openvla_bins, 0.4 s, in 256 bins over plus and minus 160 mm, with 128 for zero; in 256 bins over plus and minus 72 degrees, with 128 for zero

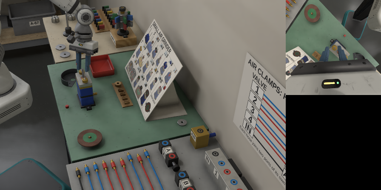R -250 -115 1628, -9 90 42, -92 -24 31, 29. Base. Camera 1128, 1 -79 -62

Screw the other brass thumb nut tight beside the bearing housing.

129 125 129 137 86 94 66 128 128 128
